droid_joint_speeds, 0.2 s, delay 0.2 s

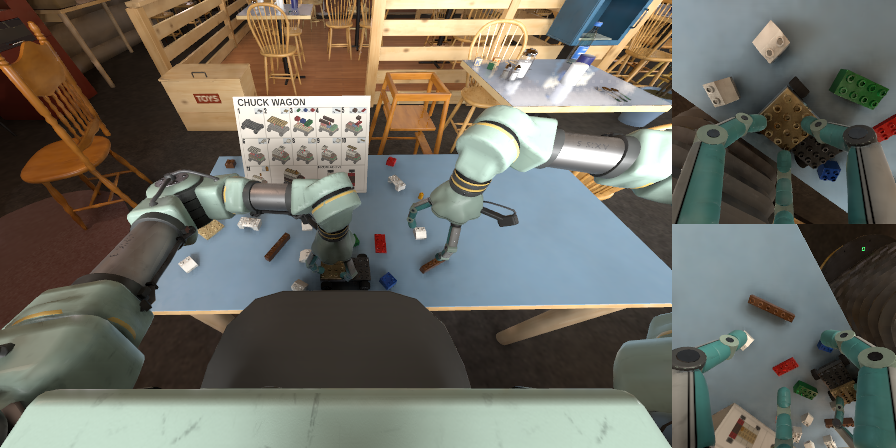R joints 96 52 -93 126 -121 108 104, 400 -231 860, 0 0 -100, -41 91 0, 93, tips 0 -54 146, 47 27 146, -48 27 147. L joints 74 15 -84 119 -146 123 45, 361 4 779, 0 0 -100, 97 -25 0, 46, tips 0 31 146, 28 -15 146, -27 -15 146. Torso joints 252. Base. Head 0 52. Camera 100 -2 1281, 62 0 -79, 0 -100 0

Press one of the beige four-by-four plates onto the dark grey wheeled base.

[0.00, 0.00, 0.00, 0.00, 0.00, 0.00, 0.00, 0.35, 0.000, 0.000, 0.000, 0.000, 0.000, 0.000, 0.000, 0.000, 0.000, -0.01, 0.00, -0.01, -0.01, -0.01, -0.01, 0.00, 0.78, 0.000, 0.000, 0.000, 0.000, 0.000, 0.000, 0.000, 0.000, 0.000, 0.000, 0.000, 0.000, 0.00, 0.00, 0.00]
